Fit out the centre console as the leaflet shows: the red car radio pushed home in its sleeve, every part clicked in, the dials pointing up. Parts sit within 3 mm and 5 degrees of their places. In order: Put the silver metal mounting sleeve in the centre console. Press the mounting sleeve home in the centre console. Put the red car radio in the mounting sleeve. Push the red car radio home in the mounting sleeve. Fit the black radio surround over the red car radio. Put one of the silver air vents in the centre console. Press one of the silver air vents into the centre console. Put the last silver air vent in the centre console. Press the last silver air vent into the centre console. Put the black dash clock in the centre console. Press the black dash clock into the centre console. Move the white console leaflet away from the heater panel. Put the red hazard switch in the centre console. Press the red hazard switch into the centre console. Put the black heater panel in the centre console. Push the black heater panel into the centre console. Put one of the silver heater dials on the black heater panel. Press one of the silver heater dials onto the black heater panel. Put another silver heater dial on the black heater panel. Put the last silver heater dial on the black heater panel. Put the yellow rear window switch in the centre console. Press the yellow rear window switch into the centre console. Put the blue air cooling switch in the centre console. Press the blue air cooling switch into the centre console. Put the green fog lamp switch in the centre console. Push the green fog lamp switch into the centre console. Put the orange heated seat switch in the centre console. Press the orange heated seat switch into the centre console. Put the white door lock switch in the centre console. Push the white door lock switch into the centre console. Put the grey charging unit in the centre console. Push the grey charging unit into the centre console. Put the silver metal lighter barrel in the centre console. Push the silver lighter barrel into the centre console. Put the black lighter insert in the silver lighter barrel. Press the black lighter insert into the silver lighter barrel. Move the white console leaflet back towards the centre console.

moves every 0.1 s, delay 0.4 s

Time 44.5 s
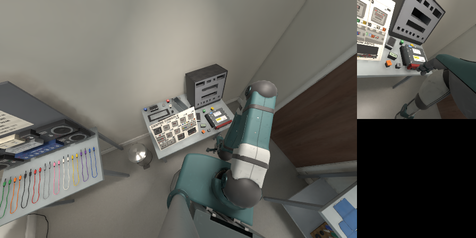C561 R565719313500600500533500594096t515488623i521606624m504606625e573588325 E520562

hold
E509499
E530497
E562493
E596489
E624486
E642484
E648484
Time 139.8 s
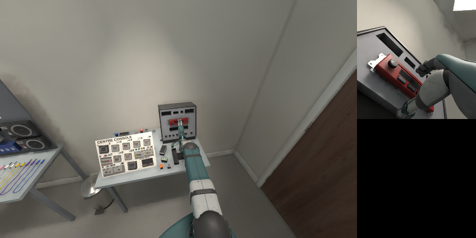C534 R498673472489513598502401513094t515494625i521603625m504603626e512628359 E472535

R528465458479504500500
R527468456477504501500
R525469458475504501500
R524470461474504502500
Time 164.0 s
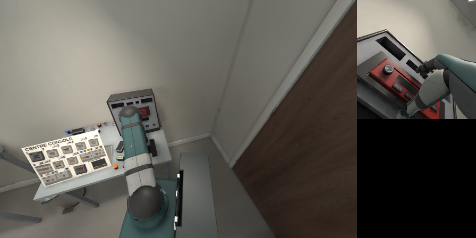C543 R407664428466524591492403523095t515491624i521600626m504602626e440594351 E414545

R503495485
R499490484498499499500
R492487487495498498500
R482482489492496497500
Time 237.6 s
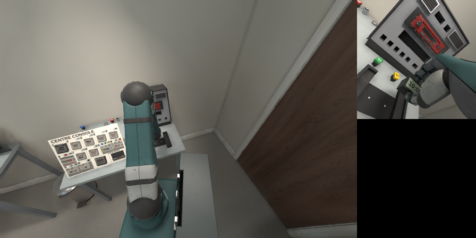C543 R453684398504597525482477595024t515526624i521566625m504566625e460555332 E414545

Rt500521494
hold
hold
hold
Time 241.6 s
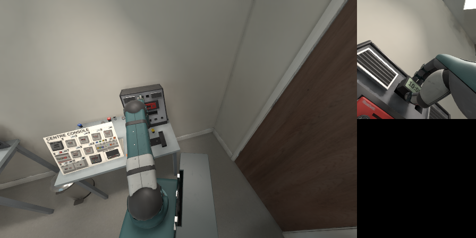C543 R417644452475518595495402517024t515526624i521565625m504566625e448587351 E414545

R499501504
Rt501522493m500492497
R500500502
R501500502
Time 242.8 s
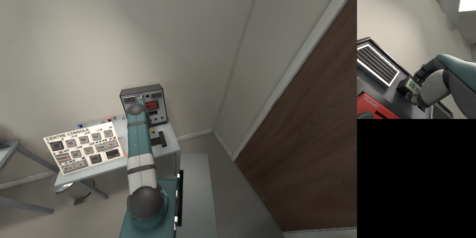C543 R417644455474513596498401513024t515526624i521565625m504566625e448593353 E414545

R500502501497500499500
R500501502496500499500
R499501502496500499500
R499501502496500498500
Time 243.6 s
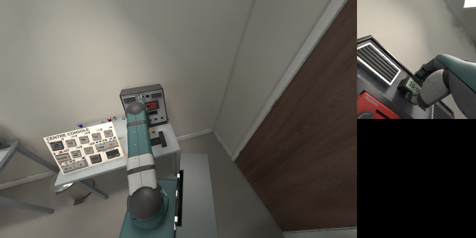C543 R417645456475519595496402518024t515527624i521566625m504567625e448591352 E414545

R497500506496500499500
R497500505496500498500
R498500503497500499500
hold
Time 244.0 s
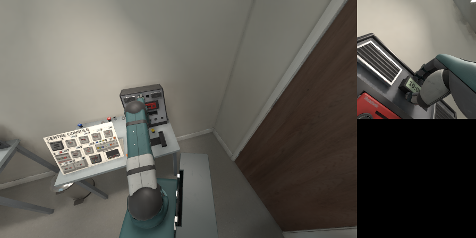C543 R416645457475525594494403524024t515527624i521566625m504567625e448588351 E414545

hold
Rt501516496i500489497m500494498
Rt500505499i500496499m500498499
Rt500499500i500501500m500501500
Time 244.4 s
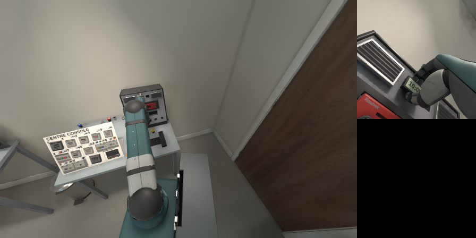C543 R415645459476530592492404528024t515527624i521566625m504567625e448587351 E414545

Rt500497500i500503500m500503500
Rt500495500i500505500m500505500
Rt500493500i500508500m500508500
Rt501495500i500509500m500506500
Ri500508500m500503500
R501500500
R502499495
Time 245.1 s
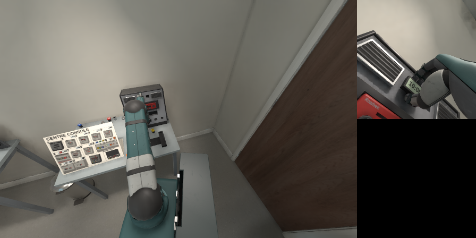C543 R415645459476530592492404529033t514522624i521569625m504571625e448587351 E414545

R504497489i500499500
R505496486i500497500
R505496486
R503498492
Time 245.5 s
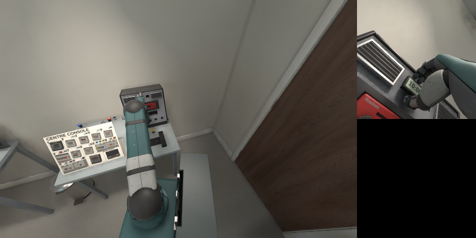C543 R415645458476530592492404529043t515519624i521578625m504575626e448587351 E414545

hold
R500500500
hold
Rt500504500i500496500m500495500
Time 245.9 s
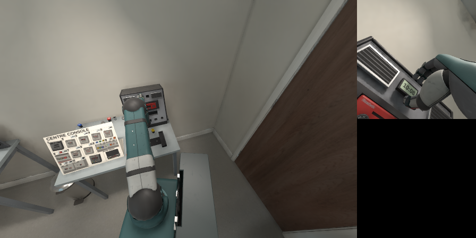C543 R417643453476530592492404529042t515518624i521576625m504575626e449582349 E414545

R500501499
R500503499t500504500i500496500m500495500
R500504499t500504500i500496500m500494500
R500503500i500496500m500494500
R499503502t500503500i500496500m500494500
R499503505t500503500i500496500m500494500
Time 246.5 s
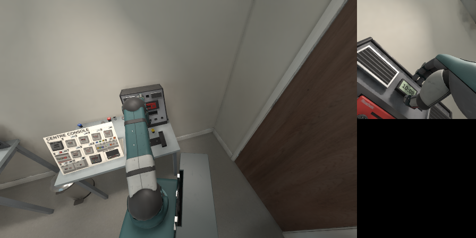C543 R417643453476530592492404529036t515521624i521573625m504572626e449582349 E414545

R498502507t500504500i500496500m500494500
R498501508i500496500m500494500
R498502507t500504500i500496500m500495499
R498502506t499504500i500495500
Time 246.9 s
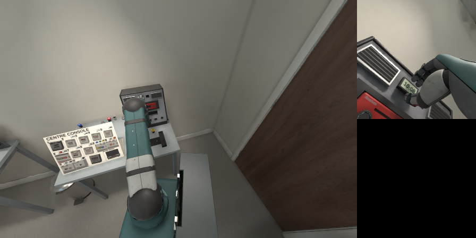C543 R417645453476530592492404529027t516524624i521568625m504565626e449583349 E414545

R498501505t499504500i500495500
R498502506t500504500i501495500
R498504507t500504500i501496500
R498505507t500504500
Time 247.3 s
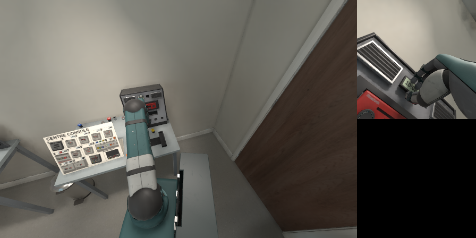C543 R416646456476530592492404529017t516528624i521563625m504558625e448586350 E414545

R497506507t500501500i500499500m500501500
Rt500506499i500496499m500498500
Rt501513496i499491497m500495499
Rt502520492i499487495m501493497
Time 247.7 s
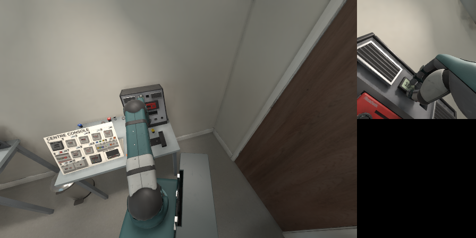C543 R416645457476528593493404527009t515533624i521558625m504557625e448586351 E414545

R498507505
R501504497t501502498i500496498m500503500
R502501489t500486503i501510501m499515502
R499491481497499499500t500475503i501519501m499519502
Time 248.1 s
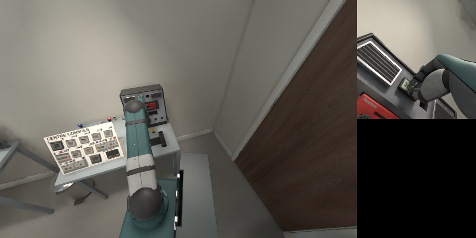C543 R416644458475528593493404527001t515540623i521557625m504555625e448586352 E414545

R494484476495498499500t500477503i501519501m500517501
R488481474490497498500m500510501
R483481474484496497500i500504500
R482483472479496495500
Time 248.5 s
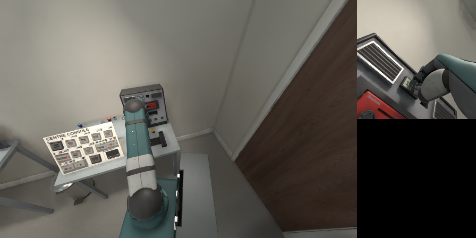C544 R416646454476530592492405529000t516543621i521555624m504556624e448585349 E414545

R483488472475496493500m500501500
R480493476473496493500
R476496480472496494500
R469496481472495494500
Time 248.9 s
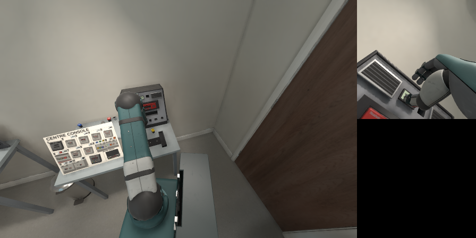C543 R412639444473543586488410541038t515520624i522574625m504574625e448569340 E414545

R464496480472495494500
R462498479471495494500
R464502477471496493500
R471507477472497491500
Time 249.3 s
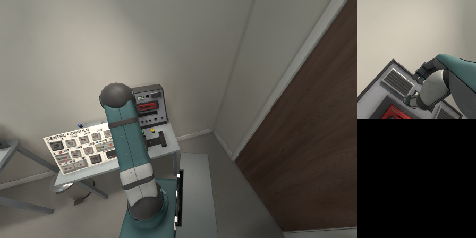C543 R403637433473574562477433570040t515520624i521574625m504574625e449553325 E414545

R479510478475498490500
R489507486484499494500
R496502494
hold
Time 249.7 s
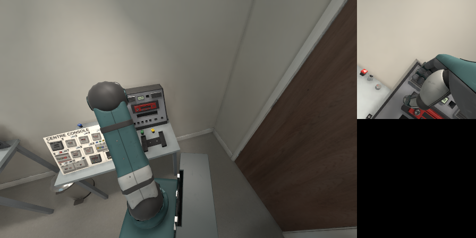C543 R389637423478594526468468589040t515520624i521574625m504575625e446549319 E414545

hold
hold
hold
R500501500
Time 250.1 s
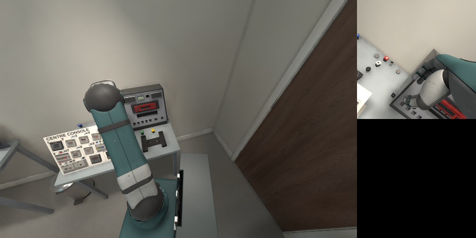C543 R384640416487599502464493593040t515520624i521574625m504575625e443551320 E414545

hold
hold
hold
R500500500 B503500501
B513500502
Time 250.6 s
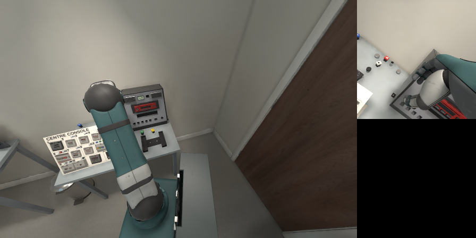C543 R384640416487599502464493593040t515520624i521574625m504575625e443551320 E414545

B527500504
B540500507
B551500509
B558501510
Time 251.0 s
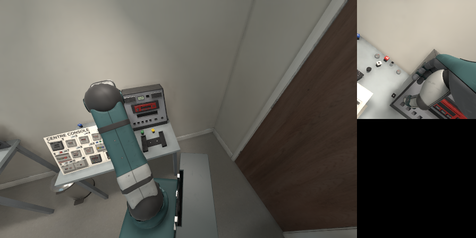C543 R383640416487599502464493593040t515520624i521574625m504575625e443551320 E414545

B563501511
B563501510
B559500508
B552500508
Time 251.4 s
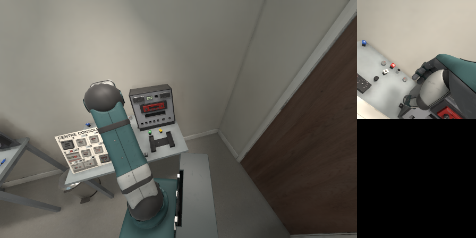C543 R383640416487599502464493593040t515520624i521574625m504575625e446551320 E414545

B542500507
B530500506
B516500503
hold
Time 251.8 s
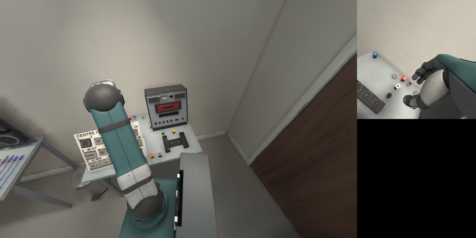C543 R384640416487599502464493593040t515520624i521574625m504575625e446551320 E414545

R502499500500500500500
hold
hold
hold
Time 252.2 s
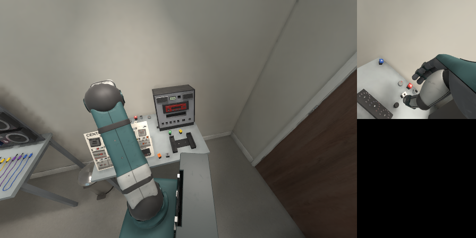C543 R384640416487599502464493593040t515520624i521574625m504575625e444551320 E414545

hold
R496510494490500495500
R492521487479500490500
R491524482475501488500
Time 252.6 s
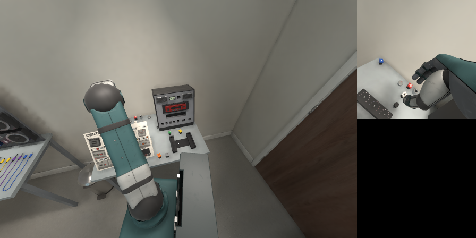C543 R384640416487599502464493593040t515520624i521574625m504575625e443551320 E414545

R494520479475501487500
R498515475477501487500
R499513473478501488500
R501511475482501489500
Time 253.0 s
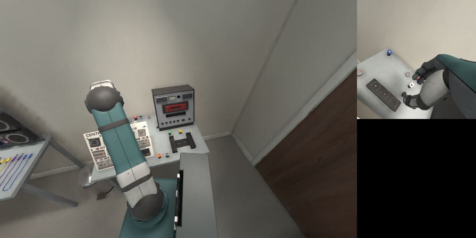C543 R382646412496598483465515592040t515520624i521574625m504575625e440555324 E414545

R502511478486500492500
R503513481492500495500
R503515484496500497500
R504516486
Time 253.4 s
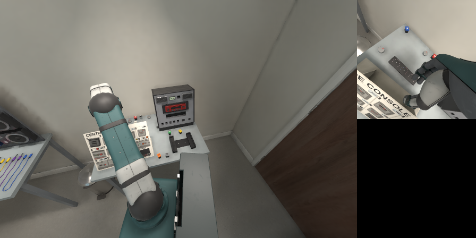C543 R382652400512587452472549582040t515520624i521574625m504575625e433565331 E414545

R504516488
R503513491
R501509494500500500500
R500506496
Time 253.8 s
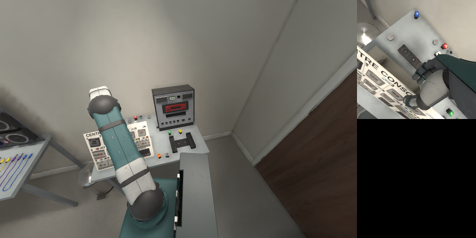C543 R383657392518580443476560576040t515520624i521574625m504575625e430568332 E414545

R500504497
R501502498
R501501499
R500501499
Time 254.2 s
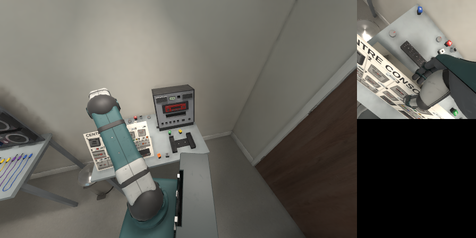C543 R384662389518580443476560576040t515520624i521574625m504575625e430567331 E414545

R500501499
hold
hold
hold
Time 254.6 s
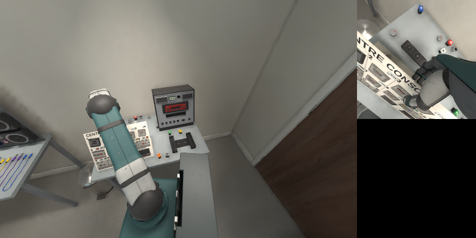C543 R384663388518580443476560576040t515520624i521574625m504575625e430567330 E414545

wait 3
R500499499
hold
R500500500
hold
Rt500505500i500496500m500495500
hold
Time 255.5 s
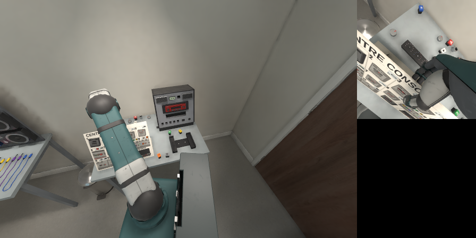C543 R384664388518580443476560576040t515520624i521574625m504575625e431566330 E414545

Ri500496500m500495500
Rt500503500i500496500m500495499
Rt500503500i500496500m500495500
Rt499503500i500496500m500495500
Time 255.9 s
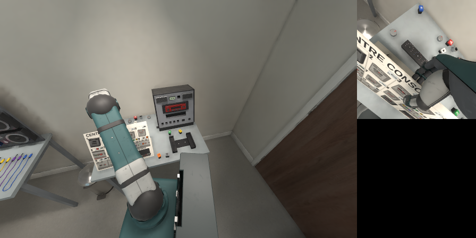C543 R384664388518580443476560576038t516521624i521573625m504574625e430566330 E414545

Rt499503500i500496500m500496500
Rt500504500i500496500m500495500
Rt500504500i500496500m500495500
Rt500504500i500496500m500495500
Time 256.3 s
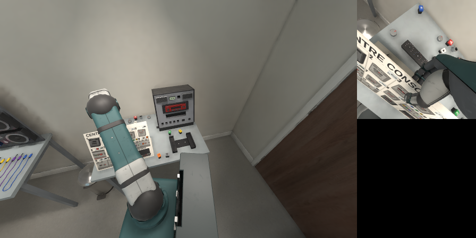C543 R384664388518580443476560576027t516525624i521568625m504567625e430566330 E414545

Rt500504500i500496500m500495500
Rt500504500i500496500m500495500
Rt500504500i500496500m500495500
Rt500504500i500496500m500495500
